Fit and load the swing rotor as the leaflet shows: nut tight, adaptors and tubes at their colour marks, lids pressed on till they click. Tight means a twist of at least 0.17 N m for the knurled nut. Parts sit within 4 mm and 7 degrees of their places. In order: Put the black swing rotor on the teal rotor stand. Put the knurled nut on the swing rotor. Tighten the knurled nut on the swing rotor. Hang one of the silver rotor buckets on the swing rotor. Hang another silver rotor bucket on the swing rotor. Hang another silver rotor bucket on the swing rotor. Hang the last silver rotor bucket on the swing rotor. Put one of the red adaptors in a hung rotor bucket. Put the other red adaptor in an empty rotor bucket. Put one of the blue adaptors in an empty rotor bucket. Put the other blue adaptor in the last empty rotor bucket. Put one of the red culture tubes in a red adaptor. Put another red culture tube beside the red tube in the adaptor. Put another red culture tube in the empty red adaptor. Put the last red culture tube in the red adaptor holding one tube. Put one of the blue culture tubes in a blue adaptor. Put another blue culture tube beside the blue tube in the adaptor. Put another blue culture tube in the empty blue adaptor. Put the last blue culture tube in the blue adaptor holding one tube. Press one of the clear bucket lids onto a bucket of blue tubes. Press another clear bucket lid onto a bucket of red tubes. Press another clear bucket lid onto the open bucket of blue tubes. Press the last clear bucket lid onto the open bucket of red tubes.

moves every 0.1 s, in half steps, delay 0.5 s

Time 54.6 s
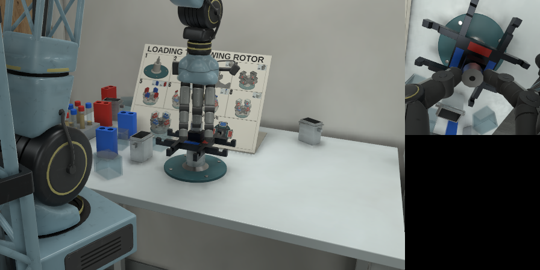C520 R501594524500600500499500400030t500472675i530596676m500526678r470596676e448457447

Rt500497500i500505497r500505497
Ri500517491m500502500r500517491
Ri500519489r500519489
Ri500518489r500518489
Ri500511492r500511492
Rt500499500i500510492r500510492
Ri500507494r500507494
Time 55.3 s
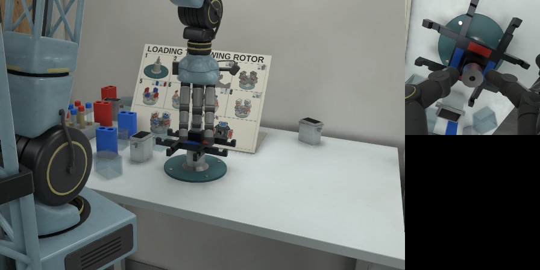C520 R501594524500600500499500400037t500468676i530601674m500529678r470601674e448457447

hold
hold
Ri500502498r500502498
hold
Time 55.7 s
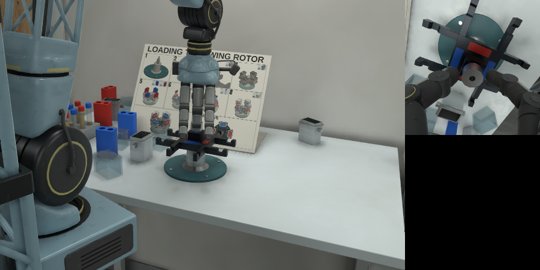C520 R501594524500600500499500400038t500468676i530620661m500530678r470620661e448457447

hold
R500500500500492500500
R500500500500470500500i500503497r500503497
R500500500500448500500
R499500499500440500500
R499500499500438500500
R499500499500438500500
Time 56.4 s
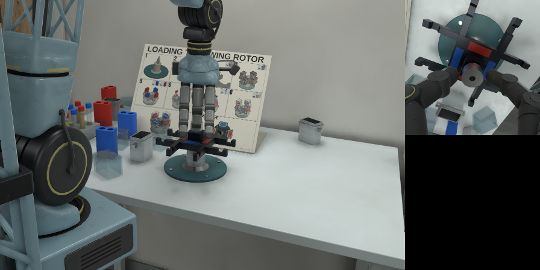C520 R501594524500600500500500400039t500468676i530622659m500530678r470623659e448457447

R500500500500440500500
R500500500500440500500
R500498500500440500500
R500498500500438500500
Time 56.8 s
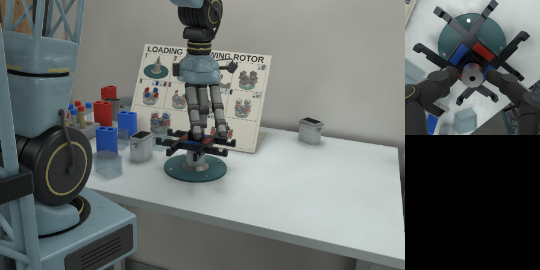C520 R501594524500600500537500407039t500468676i530622659m500530678r470622659e448457447

R500500500500438500500
R500500500500440500500
R500500500500440500500
R500500500500440500500
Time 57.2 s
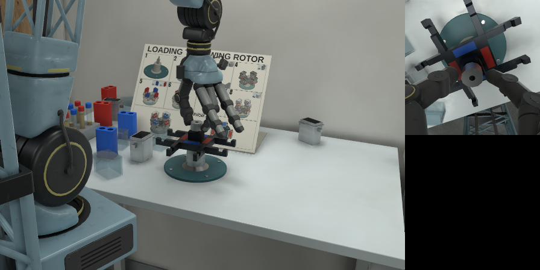C520 R501594524500600500575500433039t500468676i530622659m500530678r470622659e449457446

R500500500500440500500
R499500499500438500500
R499500499500438500500
R500500500499440501500
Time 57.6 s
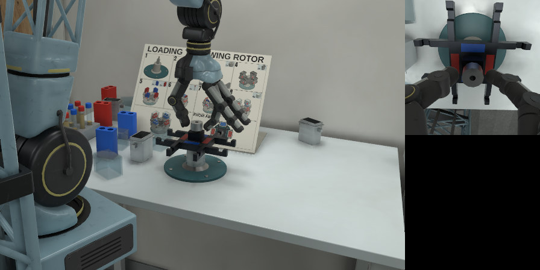C520 R501594524500600500597500474039t500468676i530622659m500530678r470622659e449457446

R500500500499440501500
R500500500500438500500
R501500499500438500500
R501500499500440500500
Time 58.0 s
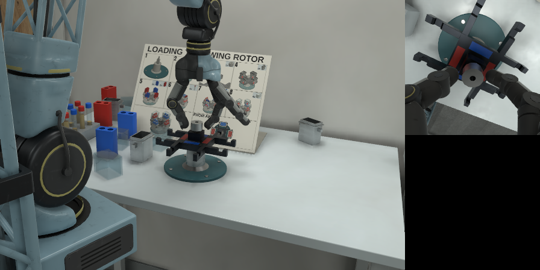C520 R501594524501600500598499520039t500468676i530622659m500530678r470622659e449457446

R501500501500440500500
R500498500500440500500
R500500500500438500500
R500500500500438500500
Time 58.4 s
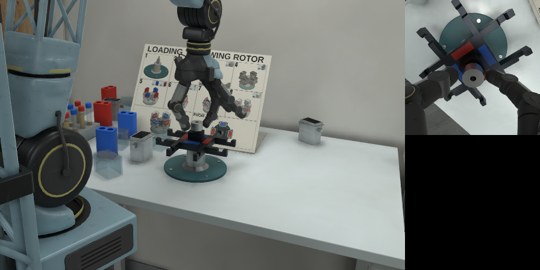C520 R501594524500600500578500562039t500468676i530622659m500530678r470622659e450457446

R500500500500440500500
R500500500500448500500
R500500500500470500500
hold
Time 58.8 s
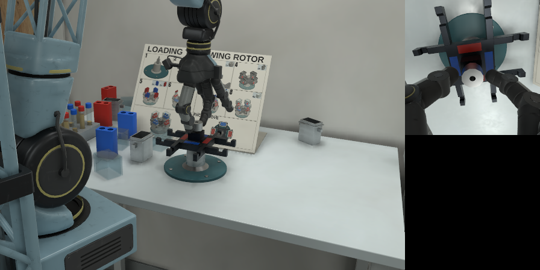C520 R501594524500600500542500591039t500468676i530622659m500530678r470622659e450457445

hold
R500500497
hold
hold
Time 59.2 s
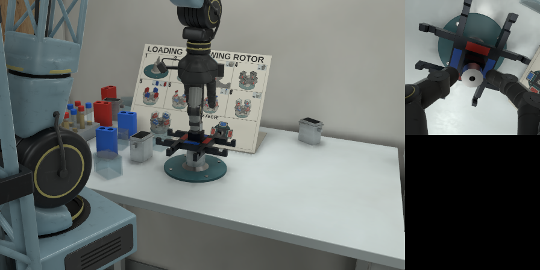C520 R501594524500600500502500600039t500468676i530622659m500530678r470622659e451457445

hold
Rt500502500i500502498m500497500r500502498
Rt500504500m500495500
Rm500495500
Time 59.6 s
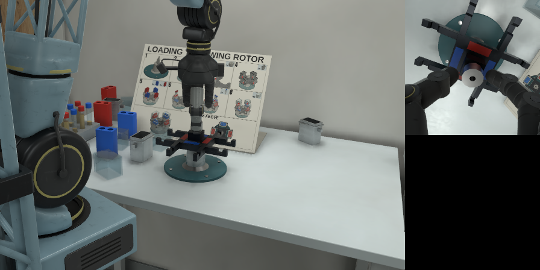C520 R501594524500600500501500600039t500468676i530622659m500530678r470622659e451457445

Rt500504500i500503497m500495500
Rt500504501m500498500
Rt500504500m500500499
Rt500504500
Rt500501499m500497499
Rt500503499i500502498m500492498r500502498
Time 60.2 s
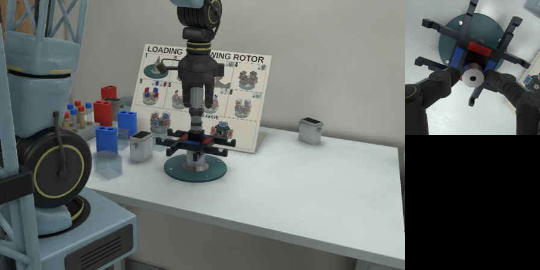C520 R501594524500600500501500600032t500471676i530621660m500526678r470621660e451457445

Rt500505498i500498502m500488497r500497502
Ri500494505r500493505
Ri500492506r500492506
Ri500492506r500495504
Ri500493505r500498501
Ri500494504
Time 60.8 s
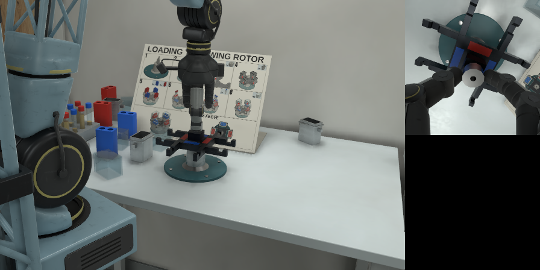C520 R501594524500600500501500600028t500474676i530620661m500525678r470621661e451457445

hold
hold
Ri500497502r500504497
hold
